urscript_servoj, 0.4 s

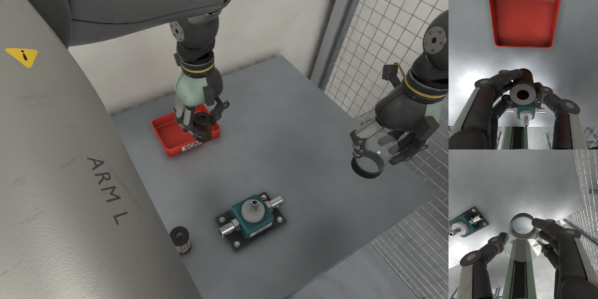R joints 132 15 -128 112 -52 28 -87, 477 -74 193, 0 0 -100, 0 -100 0, 52, tips 0 -35 144, 23 23 146, 0 35 146, -23 26 146. L joints 116 29 -129 82 -67 26 -110, 616 251 152, 0 0 -100, 34 -94 0, 32, tips 0 25 145, 23 -12 146, 0 -24 146, -23 -11 146. Torso joints 755. Base. Camera 188 258 625, 59 -8 -80, -12 -99 1
servoj([2.3058, 0.2615, -2.2404, 1.9615, -0.9007, 0.4901, -1.5102]) # right
rq_move(150) # right
set_thumb([0.000, -0.035, 0.144]) # right
set_index([0.023, 0.023, 0.146]) # right
set_middle([0.000, 0.035, 0.146]) # right
set_ring([-0.023, 0.026, 0.146]) # right
servoj([2.0226, 0.5024, -2.2512, 1.4281, -1.1754, 0.4540, -1.9127]) # left
rq_move(191) # left
set_thumb([0.000, 0.025, 0.145]) # left
set_index([0.023, -0.012, 0.146]) # left
set_middle([0.000, -0.024, 0.146]) # left
set_ring([-0.023, -0.011, 0.146]) # left
set_torso([0.755])
set_base([0.000, 0.000, 0.0000])

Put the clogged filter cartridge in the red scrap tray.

servoj([2.3135, 0.2634, -2.2371, 1.9613, -0.9041, 0.4993, -1.5113]) # right
rq_move(180) # right
set_thumb([0.000, -0.002, 0.134]) # right
set_index([0.023, 0.006, 0.141]) # right
set_middle([0.000, 0.015, 0.142]) # right
set_ring([-0.023, 0.007, 0.140]) # right
servoj([1.9019, 0.3861, -2.2905, 1.0478, -1.1914, 0.5521, -2.1350]) # left
rq_move(221) # left
set_thumb([0.000, 0.005, 0.138]) # left
set_index([0.023, -0.001, 0.141]) # left
set_middle([0.000, -0.013, 0.143]) # left
set_ring([-0.023, -0.002, 0.142]) # left
set_torso([0.751])
set_base([0.000, 0.000, 0.0001])
